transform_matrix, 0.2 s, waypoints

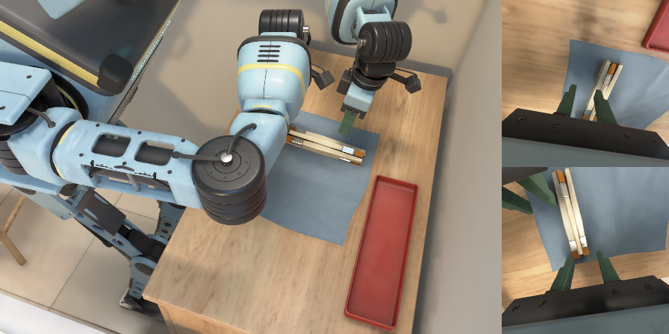R 426 43 77, 12 -1 -99, -12 -99 0, 43. L 542 84 59, -15 -1 -99, -11 -99 2, 34. Base. Camera 537 -609 771, -17 58 -79, 96 27 -1
right matrix: 0.985 -0.122 0.120 0.426 -0.121 -0.992 -0.015 0.043 0.121 0.000 -0.993 0.077; gripper: 0.043
left matrix: 0.982 -0.115 -0.147 0.542 -0.117 -0.993 -0.005 0.084 -0.145 0.023 -0.989 0.059; gripper: 0.034
base: 0.000 0.000 0.000

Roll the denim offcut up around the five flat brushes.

right matrix: 0.986 -0.122 0.109 0.431 -0.122 -0.992 -0.009 0.075 0.109 -0.004 -0.994 0.075; gripper: 0.037
left matrix: 0.983 -0.115 -0.144 0.554 -0.118 -0.993 -0.014 0.095 -0.142 0.031 -0.989 0.058
